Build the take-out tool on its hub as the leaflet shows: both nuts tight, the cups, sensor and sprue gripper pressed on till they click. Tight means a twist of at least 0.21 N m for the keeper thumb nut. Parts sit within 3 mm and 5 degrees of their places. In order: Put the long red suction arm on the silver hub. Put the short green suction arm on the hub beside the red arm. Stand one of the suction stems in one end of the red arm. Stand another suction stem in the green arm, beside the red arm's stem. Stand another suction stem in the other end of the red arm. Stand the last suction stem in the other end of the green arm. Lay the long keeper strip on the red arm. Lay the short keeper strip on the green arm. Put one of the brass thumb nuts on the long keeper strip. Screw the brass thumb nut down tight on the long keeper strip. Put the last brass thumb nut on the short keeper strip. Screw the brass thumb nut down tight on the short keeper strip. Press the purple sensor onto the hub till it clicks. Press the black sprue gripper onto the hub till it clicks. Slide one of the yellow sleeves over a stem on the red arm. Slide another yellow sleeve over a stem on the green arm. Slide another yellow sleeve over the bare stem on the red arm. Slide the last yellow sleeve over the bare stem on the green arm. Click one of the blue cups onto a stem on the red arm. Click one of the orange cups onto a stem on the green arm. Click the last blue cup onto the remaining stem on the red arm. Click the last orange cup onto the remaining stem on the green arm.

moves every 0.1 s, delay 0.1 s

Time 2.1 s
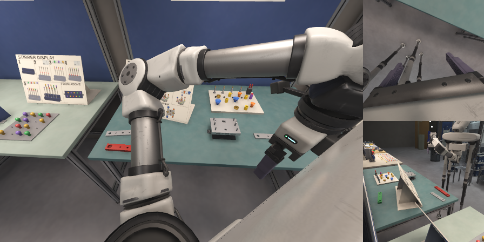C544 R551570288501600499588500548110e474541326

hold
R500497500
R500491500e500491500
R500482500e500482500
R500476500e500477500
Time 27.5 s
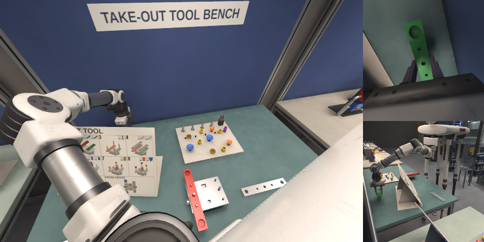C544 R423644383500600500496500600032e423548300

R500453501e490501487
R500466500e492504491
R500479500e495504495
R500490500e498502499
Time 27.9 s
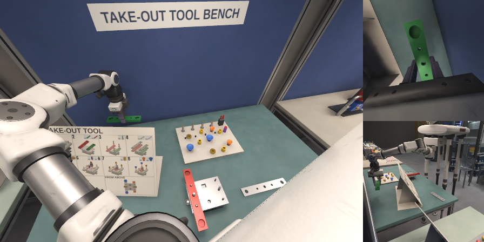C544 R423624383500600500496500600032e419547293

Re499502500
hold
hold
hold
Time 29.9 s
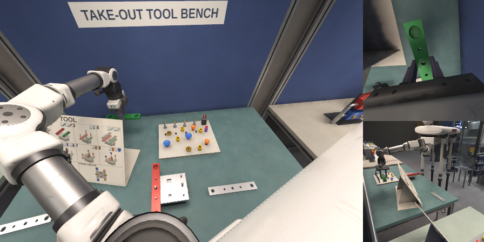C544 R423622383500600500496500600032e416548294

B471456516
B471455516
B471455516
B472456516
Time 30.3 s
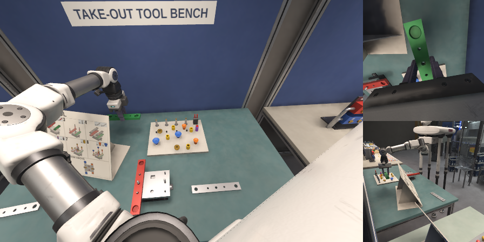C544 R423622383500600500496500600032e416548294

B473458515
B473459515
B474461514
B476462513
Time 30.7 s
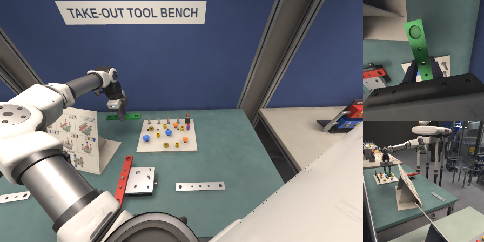C544 R423622383500600500496500600032e416548294

B477465513
B479468512
B481471511
B483473509
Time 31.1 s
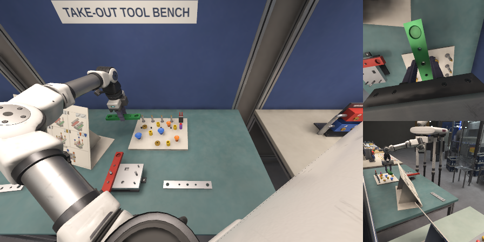C544 R423622383500600500496500600032e416548294

B485477508
B487481507
B490485506
B492488504
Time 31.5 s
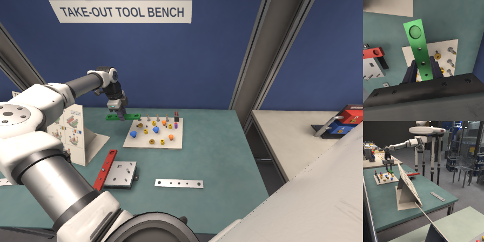C544 R423622383500600500496500600032e417548293

B495492503
hold
hold
hold
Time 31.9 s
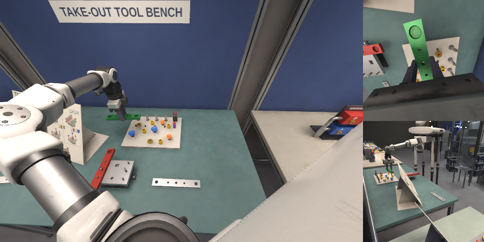C544 R423622383500600500496500600032e418548293

hold
hold
R504500485500484500500e490502486
R508502469500469500500e481504471
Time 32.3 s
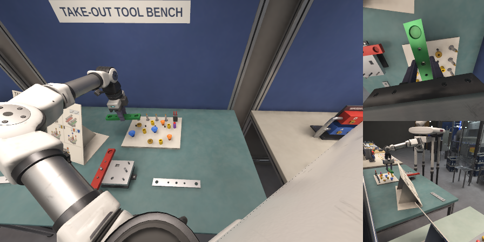C544 R423622382500600500493500600032e418548293

R511503458500466500500e478504462
R513502453500468500500e480502459
R514503450500470500500e481504457
R514504449499472500500e485503458
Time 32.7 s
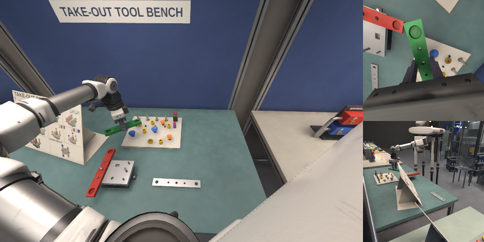C544 R428623364499600501446499584032e409549278

R513504449499474499500e487507459
R513504450499474499500e490503458
R513505450500473500500e495495459
R514507450499472500500e496499459
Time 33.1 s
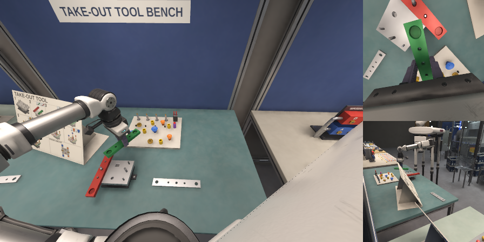C544 R433625342500600500417500556032e403551259

R513508453499470499500e496507461
R511508459499470499500e498504465
R508508470500475500500
R506508481499482500500
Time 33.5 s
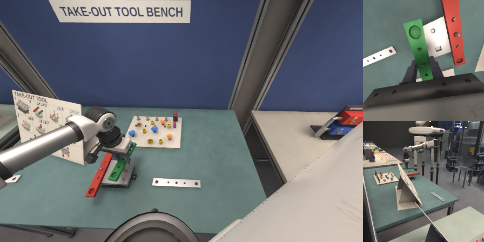C544 R438628323500600500401500515032e402551243

R503505491499491500500
R501501497
hold
hold
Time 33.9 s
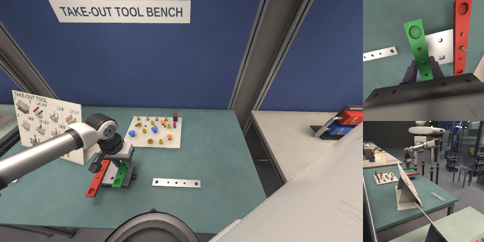C544 R439630319500600500400500504032e402550239

R497503500
R495506500501500499500
R497507500
R499506500500500500500
R500507500
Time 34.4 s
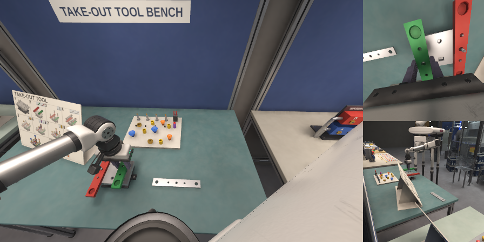C544 R438632319501600500400501504032e402552238

R500508500
R500510500
R500511500
R500512500
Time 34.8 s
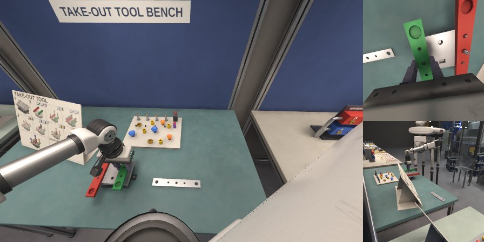C544 R438636319500600500400500504032e401554239

R500511500
R500508500
R500506500
hold
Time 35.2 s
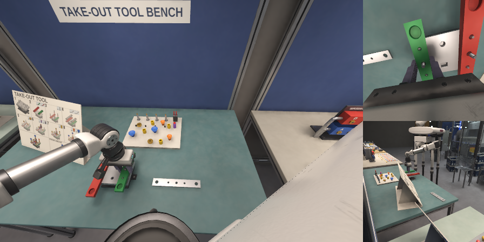C544 R438641319500600500400500504032e401556240

hold
hold
R500500500500500500511
hold
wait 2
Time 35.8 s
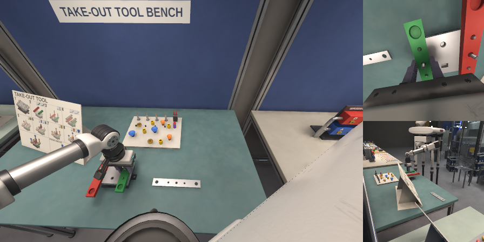C544 R438642320500600500400500504036e400556241

hold
hold
R501491500
R501475501
R504467511
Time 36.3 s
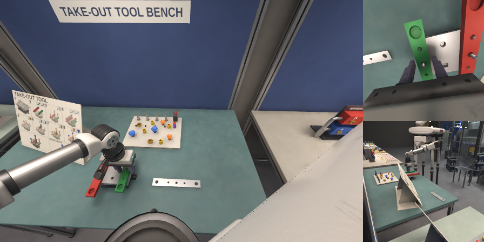C544 R438641319500600500400500504043e401556240

R509470528
R515478543
R518487550
R519493552
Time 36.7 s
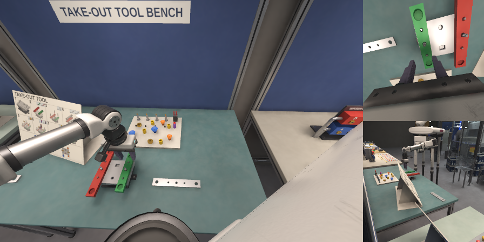C544 R442628330500600500400500504043e402550250

R519497552
R519500553
R519501553
R519502552
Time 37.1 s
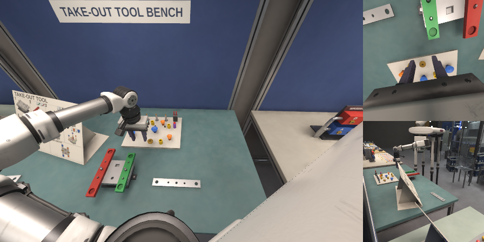C544 R451626353501600499400501504043e407552275

R518504552
R518505553
R519506553
R519506552
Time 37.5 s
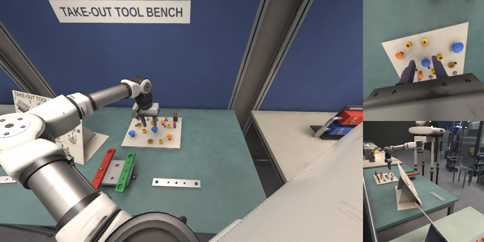C544 R459628376501600499400501504043e417556296

R518507552
R517509551502500501500
R517510548
R513511540
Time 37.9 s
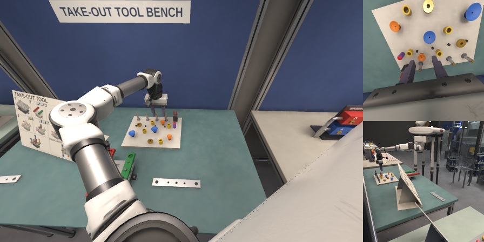C544 R468631398501600499400501504043e433562314

R509511528
R504508516501500500500
hold
hold
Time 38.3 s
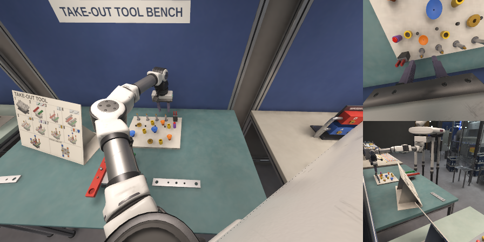C544 R473635410500600500400500504043e446568324

hold
hold
hold
hold
R499500501
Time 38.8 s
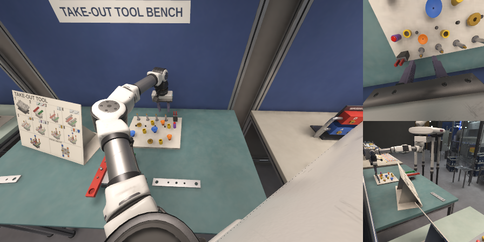C544 R473635410500600500400500504043e446568324

hold
hold
hold
R502510498
R504521497
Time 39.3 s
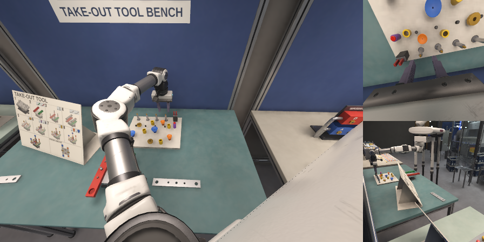C544 R472635411500600500400500504043e446568324

R504527497
R503527498
R503521498
R502514499
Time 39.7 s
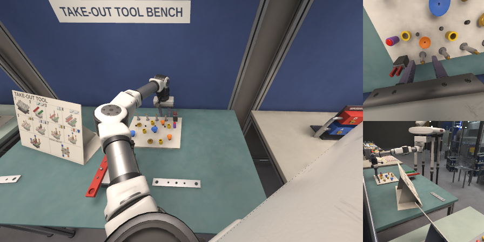C544 R474645409500600500400500504043e445573324

R500507500
hold
hold
hold
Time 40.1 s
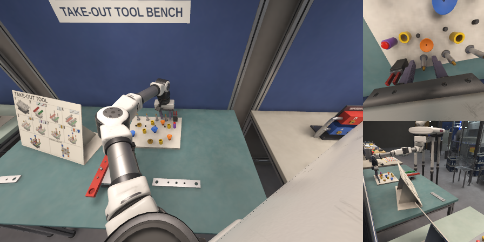C544 R474649409500600500400500504043e445575324

R500500500500500500460
R500500500500500500460
R500500500500500500460
R500500500500500500466
hold
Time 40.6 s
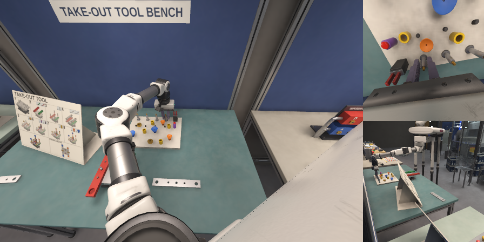C544 R474649409500600500400500504013e445575324

hold
R500491500
R500475500
R496464493
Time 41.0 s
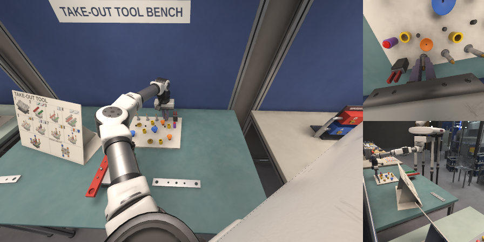C544 R474647409500600500400500504011e445574324

R490461481
R483468468
R477478459499500500500
R475485454
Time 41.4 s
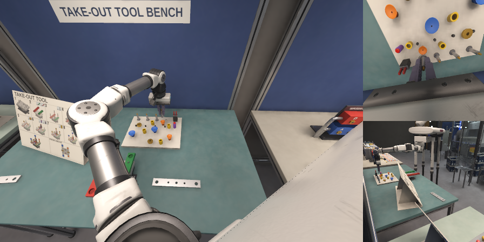C544 R469632400500600501400500504011e436564317

R474489452
R474492452
R474494452
R474496451
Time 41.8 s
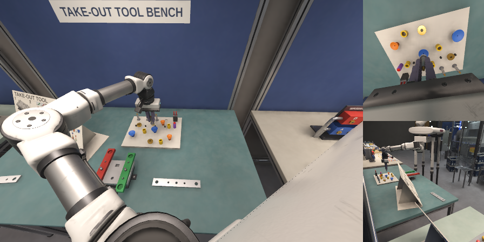C544 R457627380500600501400500504011e420557300

R473496451
R473497451
R474497452
R474498452
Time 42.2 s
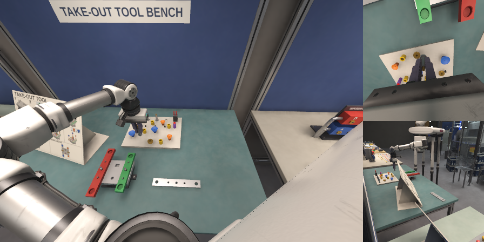C544 R445625359500600501400500504011e409552279

R474500452
R474500452
R474500452
R473501452
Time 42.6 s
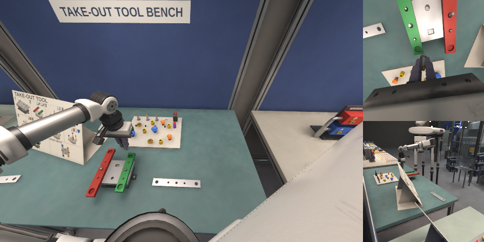C544 R434625338500600501400500504011e403550256

R473502452499500500500e500504446
R474503452e504504447
R474505453
R475506455
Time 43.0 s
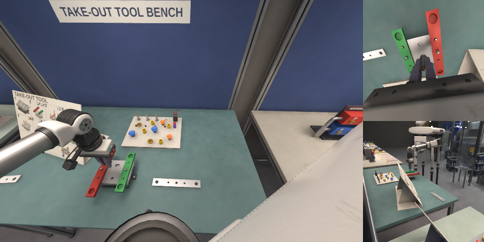C544 R422626317500600500400500504011e403551232

R477508457
R481510465
R488511477
R493509488
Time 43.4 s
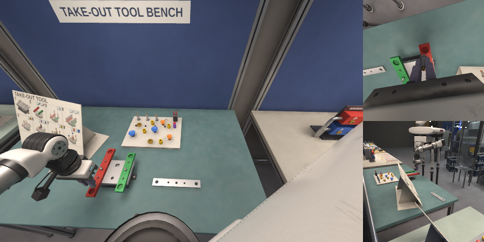C544 R412630301500600500400500504011e408553212

R497505495
hold
hold
hold
R499502501
